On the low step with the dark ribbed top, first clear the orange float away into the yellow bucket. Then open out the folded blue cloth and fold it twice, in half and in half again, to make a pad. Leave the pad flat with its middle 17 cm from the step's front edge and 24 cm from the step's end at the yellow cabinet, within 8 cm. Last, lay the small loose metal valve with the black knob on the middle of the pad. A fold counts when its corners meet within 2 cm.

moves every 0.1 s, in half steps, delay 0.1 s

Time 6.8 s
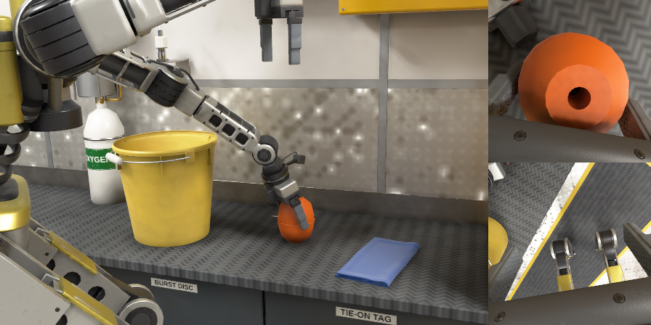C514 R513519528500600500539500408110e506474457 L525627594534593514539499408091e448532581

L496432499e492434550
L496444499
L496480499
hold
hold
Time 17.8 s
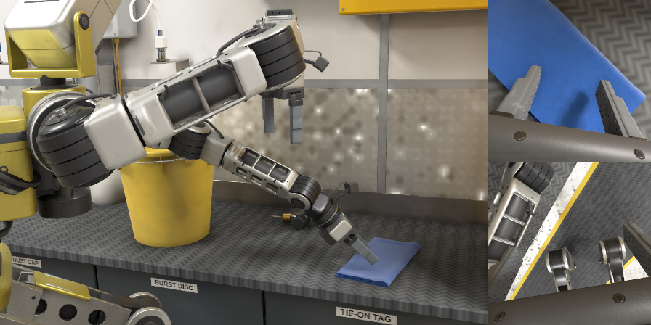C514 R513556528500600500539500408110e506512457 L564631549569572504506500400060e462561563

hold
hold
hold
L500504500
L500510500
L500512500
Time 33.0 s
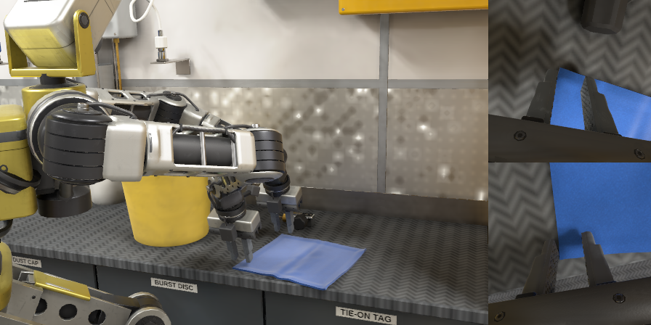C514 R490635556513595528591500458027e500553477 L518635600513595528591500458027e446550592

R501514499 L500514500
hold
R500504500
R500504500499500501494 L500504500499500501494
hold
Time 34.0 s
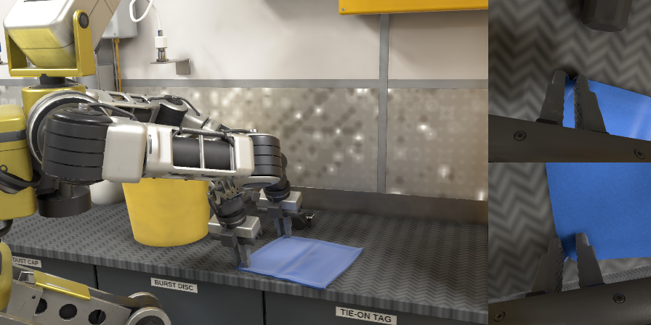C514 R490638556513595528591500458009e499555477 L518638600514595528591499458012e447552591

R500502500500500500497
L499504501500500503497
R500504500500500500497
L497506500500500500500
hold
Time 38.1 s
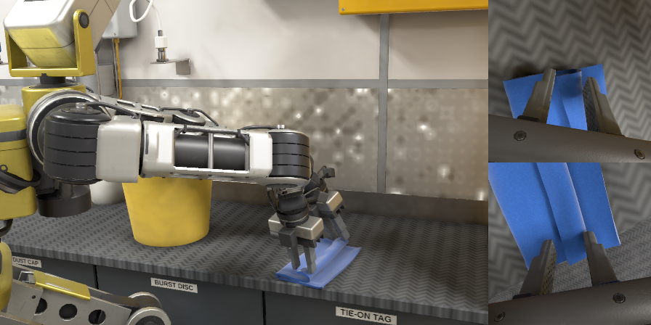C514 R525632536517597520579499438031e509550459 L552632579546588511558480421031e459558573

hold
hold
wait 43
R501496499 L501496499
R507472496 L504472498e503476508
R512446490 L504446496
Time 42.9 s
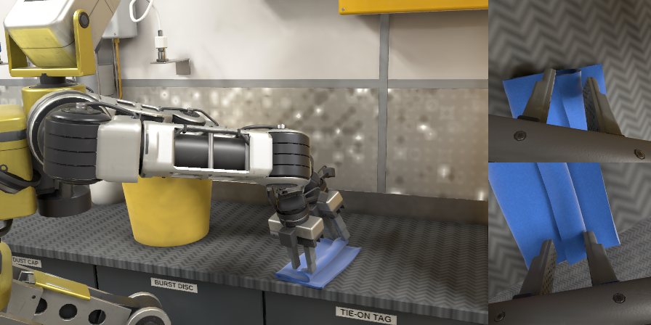C514 R525632536517597520579499438031e509550459 L552632579546588511558480421031e459558573

R509432470500502500500 L495440487502510504500
R503432448499506501500 L485456475502520510500
R496438425499508501500 L481476468505528513500
R493448408497508503500 L476492464505532513500
R493456400499508504500 L476502461505534513500
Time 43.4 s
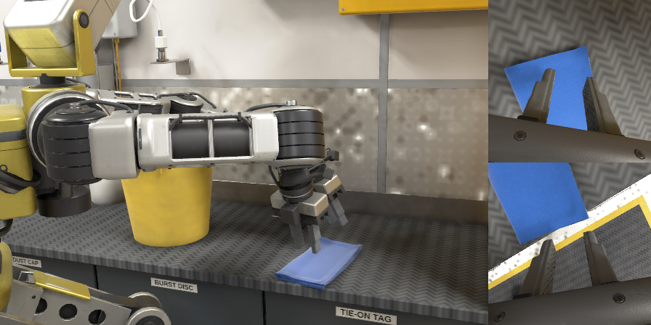C514 R526615523517597519576499435031e513540447 L549620573541591507546486413031e458550578

R493456397499508504500e498464402 L475502463506534514500
R493460394496508504500e490464403 L476502461505534515500
R494464393496510504500 L476502461503534514500
R495472391496510504500 L475502463505534513500
R497474390496510504500 L475498465505532513500
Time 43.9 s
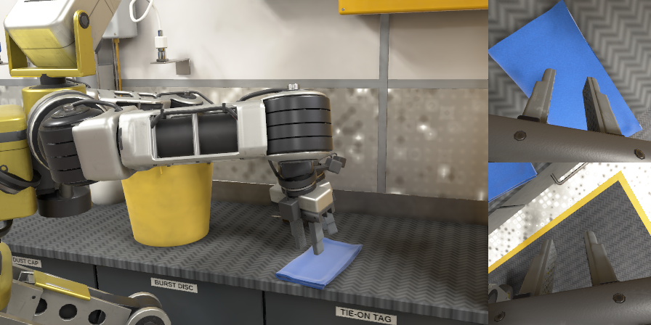C514 R524604495516598516570500429031e512531420 L542621563530595499518494402031e458549578

R498478391496512504500 L473502464506532514500
R500478390497512503500 L475504463506534514500e508492488
R498478388497510503500 L475502463506534514500e511490486
R498480397496510504500 L475502463505534515500
R498488435 L471506461503532514500
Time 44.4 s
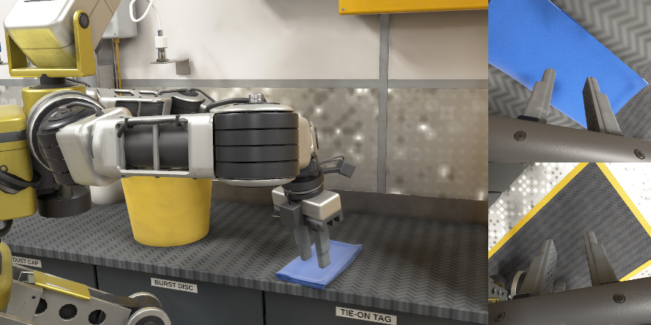C514 R523597466514598512563500423031e500530393 L535621553518598497487500401031e459547576

L472508460505532513500
R500500497 L469512457506534514500
L466518454506534514500
L459530447503532514500
L457536446505530513500
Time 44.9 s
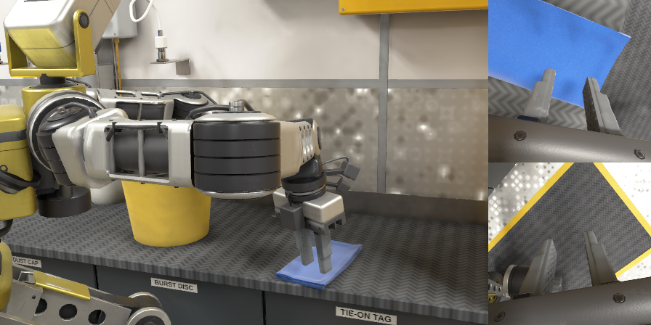C514 R523596460514598511562500421031e495531386 L527625542505600499458501409031e462548572

L471526464503520508500
hold
hold
hold
L506520500500498500500
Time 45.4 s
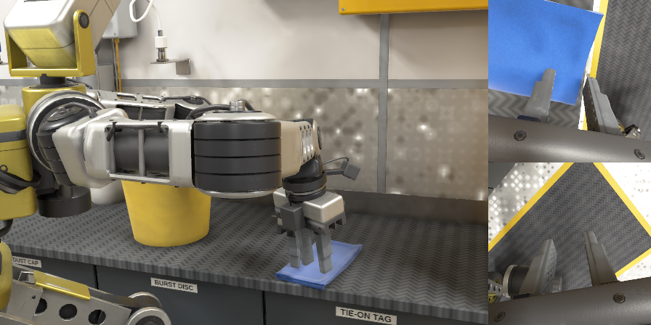C514 R523596461514598511562500421031e495531386 L522629536500600500447500415031e463551569

L510540498e506518476
L508540497500498500500
L506528500
L501520501
L500514500
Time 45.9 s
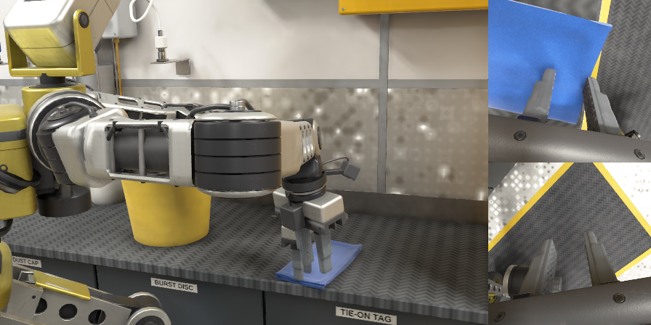C514 R523596461514598511562500421031e495531386 L524637536499600500449500414031e464554565

hold
hold
L500506500500500500494
hold
L499506499500500500494
hold
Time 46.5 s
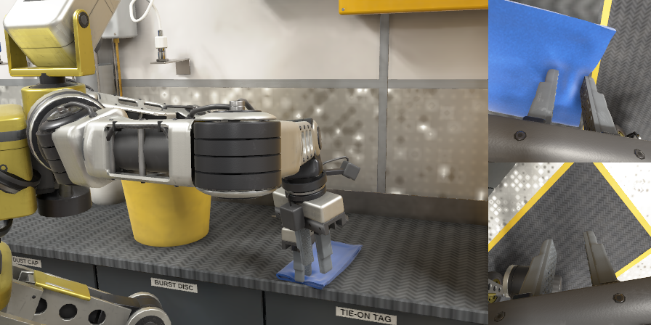C514 R523596461514598511562500421031e495531386 L524638536500600500449500414026e464555564

L497506500500500500494
hold
L497506500499500501495
hold
L497506500501500501496
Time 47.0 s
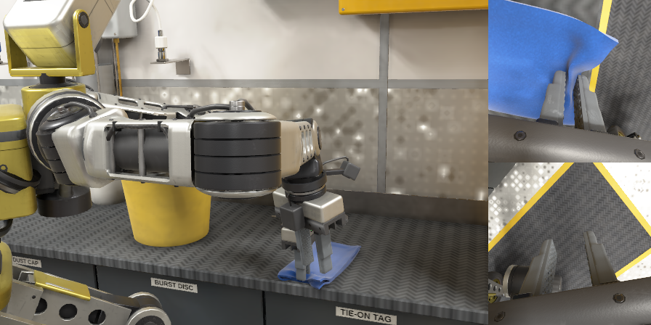C514 R523596461514598511562500421031e495531386 L524638536500600500449500414011e463555565

hold
hold
hold
L503476508499500499497
L510444518
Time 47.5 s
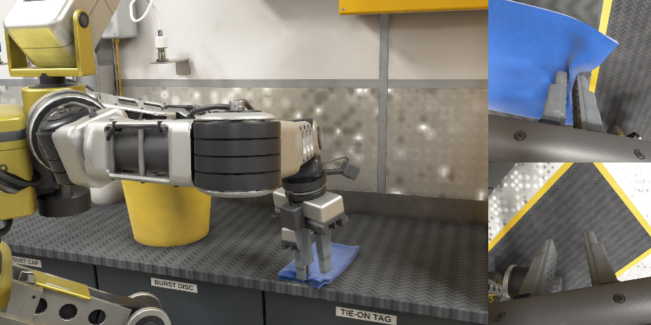C514 R523596461514598511562500421031e495531386 L524637536500600500449500414009e464555564

L519428529498500496500
L524432533498500493500
L528442543500500492500
L533450550501500490500
L536464558504500487500e496480516
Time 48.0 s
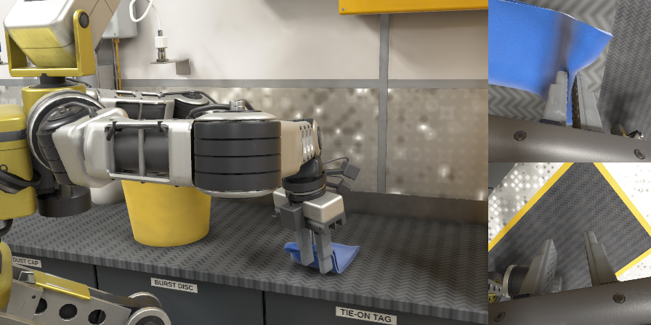C514 R523596461514598511562500421031e495531386 L529622543505600499449502414008e462547571

L539480564505500486500e495484511
L537502568504500487500
L535520565504500487500
L530540556505500489500
L524550545504500490500
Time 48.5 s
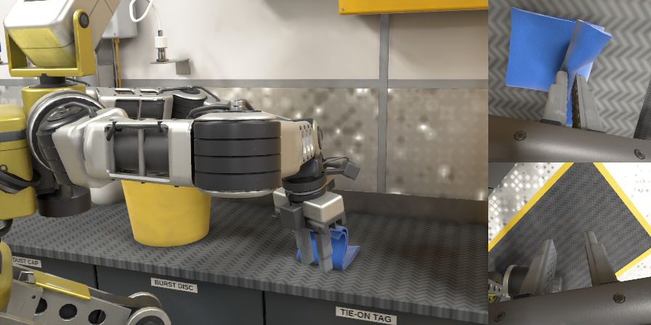C514 R523596461514598511562500421031e495531386 L538619560516599502449510414007e461546574

L517552532503500494500
L511546521503498494500
L506528508
L502510504501500499500
hold
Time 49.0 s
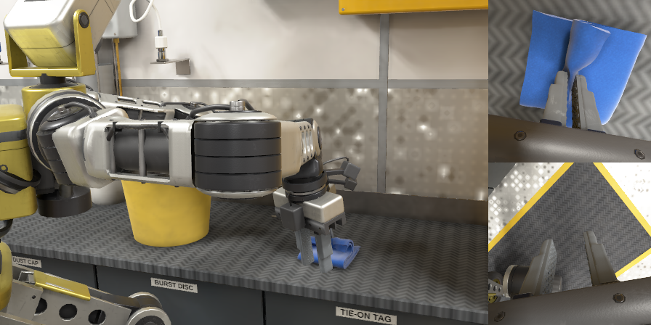C514 R523596461514598511562500421031e495531386 L542630568522598505451515414007e462554569

L501500499
hold
hold
hold
L500500500500500500524
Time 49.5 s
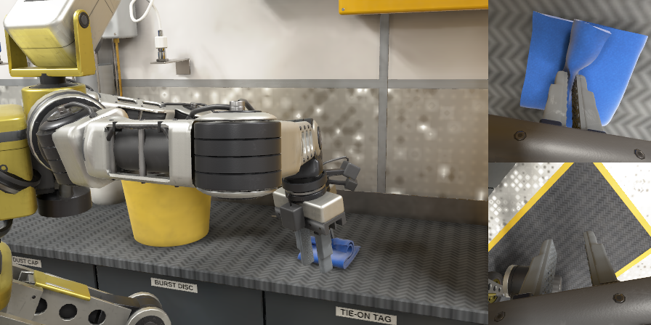C514 R523596461514598511562500421031e495531386 L543630568522598505450515415007e462555568

hold
hold
hold
L501494501
L502470504
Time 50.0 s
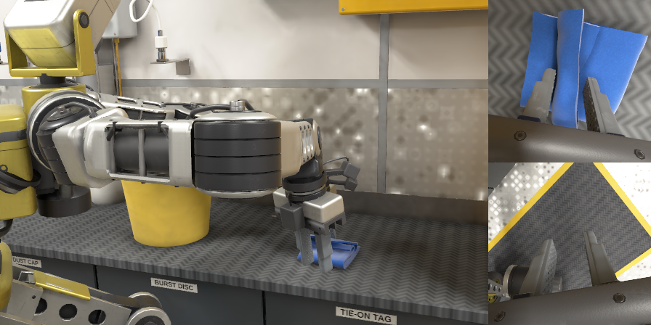C514 R523596461514598511562500421031e495531386 L543630568522598505450515415031e462554568

L502452504499498499500
L499450501496492493500
L496466499491484489529e483470544
L493484496488478486500e473480546
L491502495487476485500e472496542
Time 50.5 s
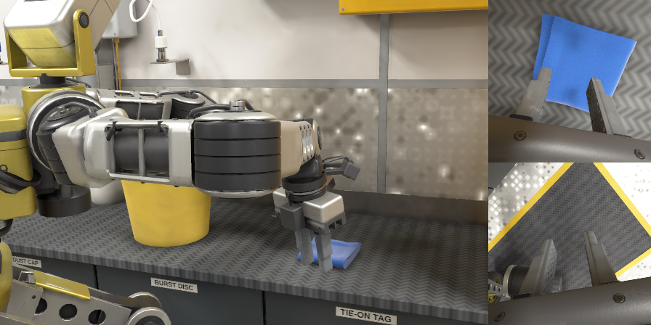C514 R523596460514598511562500421031e495531386 L542620568528596502460514409060e458547578

L490510496485476483500e470504541
L490512496484476482500e470502538
L489512495485476483500
L491512495485476483500
L491512495485476483500
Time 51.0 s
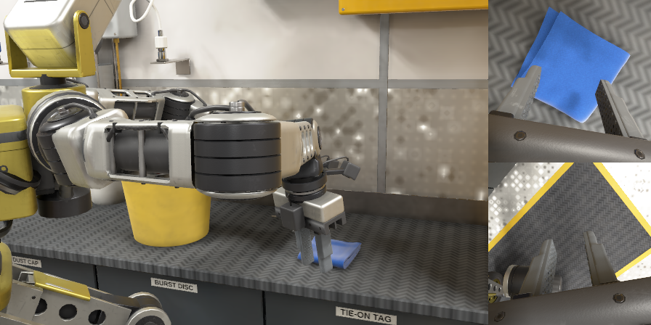C514 R523596461514598511562500421031e495531386 L540623567542591498481506402060e452548586

L490510496487478485500
L494506497493488490500
L499502499497496497500
hold
hold
L501524499
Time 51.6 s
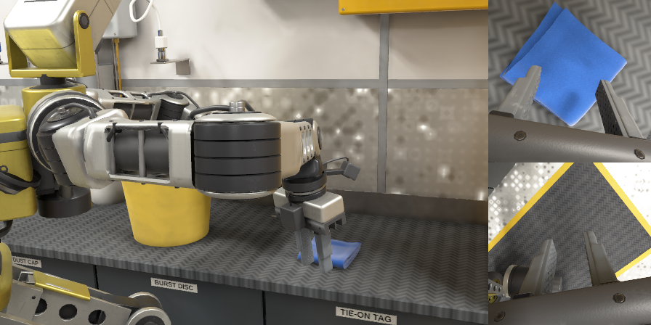C514 R523596461514598511562500421031e495531386 L538624566550587497494500400060e448549590

L501546499
L501550499
L501534501
L500522500
L501514499
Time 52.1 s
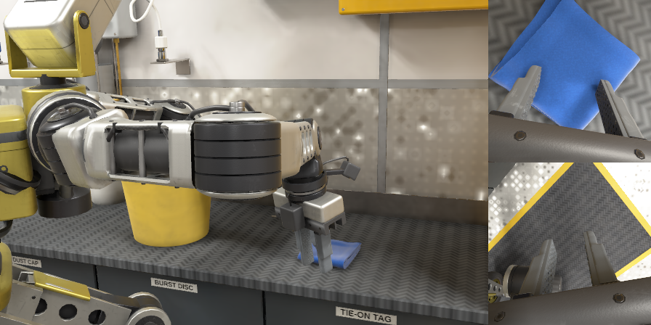C514 R523596461514598511562500421031e495531386 L539633566550587497494500400060e449555588

L514508491
L531504482
L538502478
L538502478
L538502478
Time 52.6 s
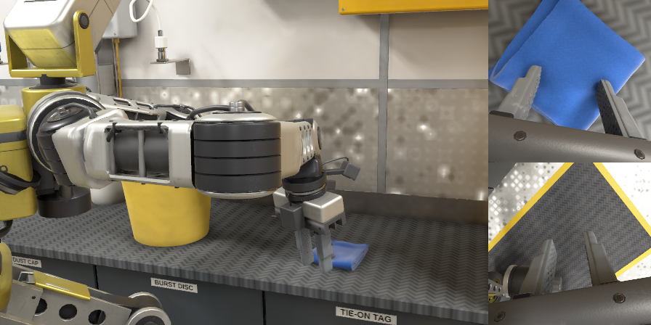C514 R523596461514598511562500421031e495531386 L545635562550587497494500400060e455558580

L538502478
L538502478
L536502479
L524502487
hold
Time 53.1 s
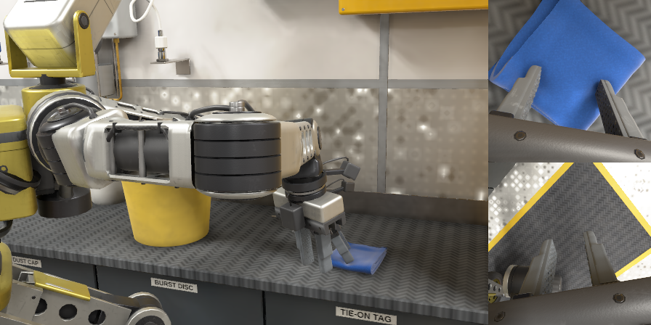C514 R523596461514598511562500421031e495531386 L554635557549587497494500400060e460561569

hold
hold
L495466506500496500500e495468528
L486434512500492500500
L481436532501482499500
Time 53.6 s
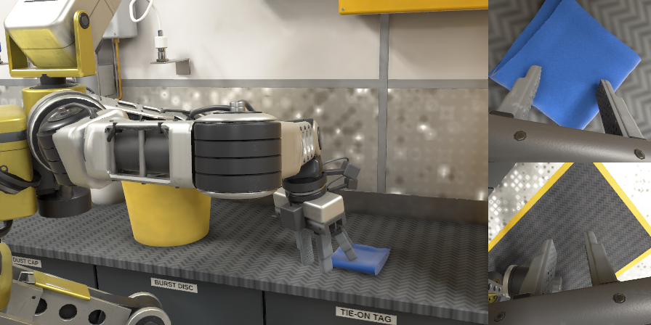C514 R523596461514598511562500421031e495531386 L554628557550587498496500400060e460555572

L477464547501470499512
L475480556501464496500
L475486556501462496500
L476490557503462497500e487480523
L476492557501462499500e488482519
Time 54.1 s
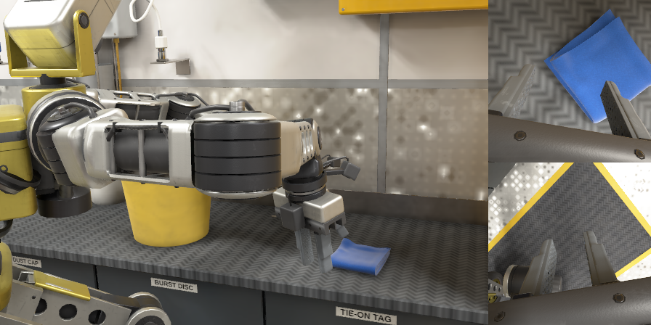C514 R523596461514598511562500421031e495531386 L548622570550585513524501403072e456550581

L475492556501464499500e489486517
L473496557501464499500
L475496556503462497500
L473496555503462497500
L473498555503464497500
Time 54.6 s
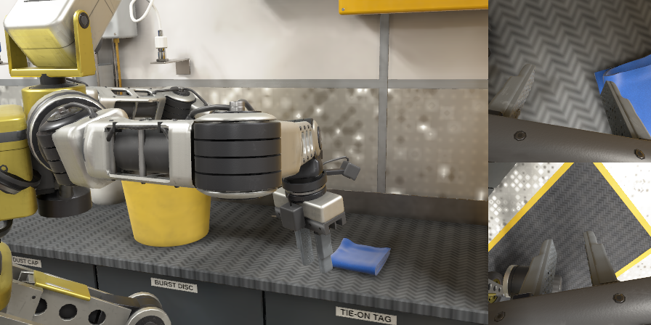C514 R523596461514598511562500421031e495531386 L541621585545584532556502417072e453547586

L473500557501462499500
L472504556501462499500
L472504553503464497500e496500504
L472506553501464496500e496498504
L473504555501462496500
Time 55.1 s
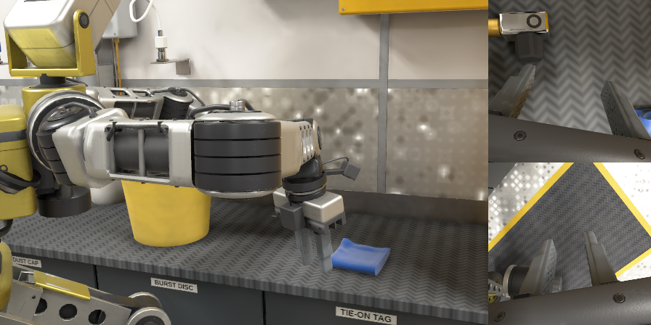C514 R523596461514598511562500421031e495531386 L534621599533582546580501440072e451547588

L471504555501462499500
L473504549501466499500
L483504530501478499500
hold
hold
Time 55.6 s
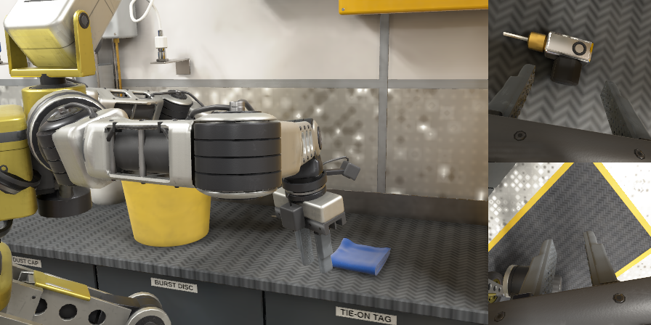C514 R523596461514598511562500421031e495531386 L528622611521581555594500465072e450549588

hold
L500500500
hold
Le506486497
Le513476493
Le511472491
Le511478491
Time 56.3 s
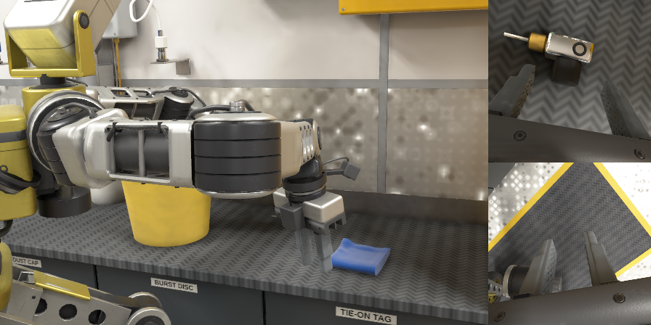C514 R523596461514598511562500421031e495531386 L528622611521581555593500464072e452546587

Le512480490
hold
hold
hold
L503524508e501528496
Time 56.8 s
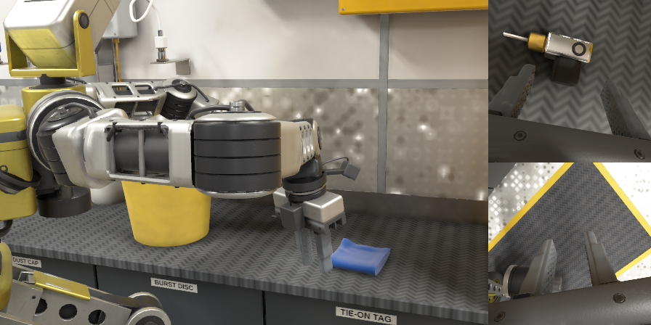C514 R523596461514598511562500421031e495531386 L528622611521581555593500464072e454542586

L506546517e502550489
L506556517
L506548514
L503542508
L502534507
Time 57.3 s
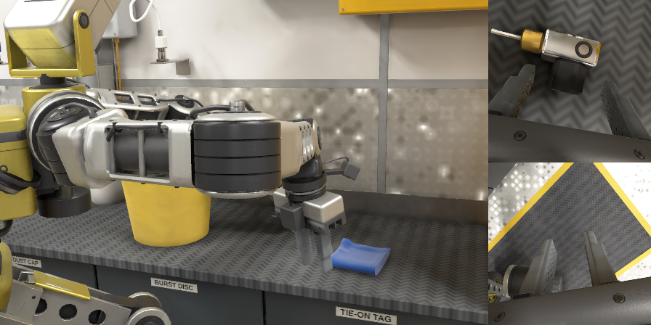C514 R523596461514598511562500421031e495531386 L529632614521581555593500464072e455552582

L503520503
hold
hold
L500498500500500500460
L499498501500500500460
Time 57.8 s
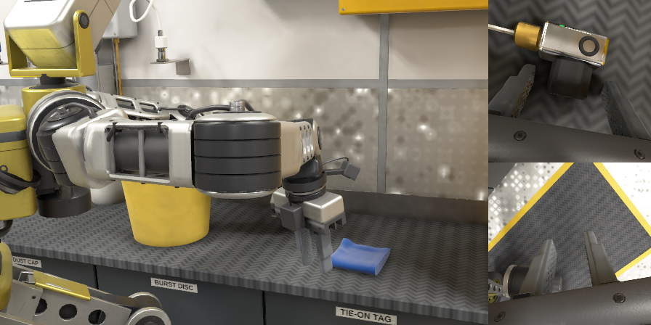C514 R523596461514598511562500421031e495531386 L530637615521581555593500464072e455557579

L500500500500500500464
hold
L500496500
L500484500
L500466497
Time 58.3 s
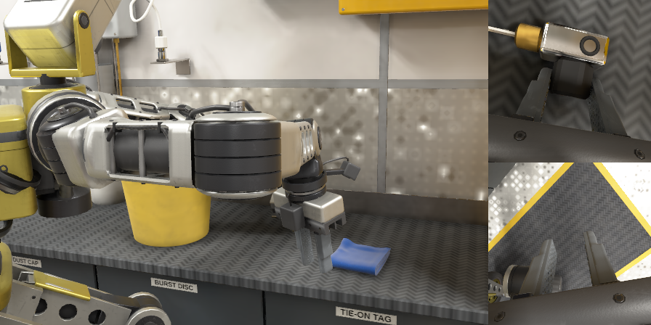C514 R523596461514598511562500421031e495531386 L529637615521581554593500464039e455556580

L501454499
L500456497
L499472499
L500486500
hold
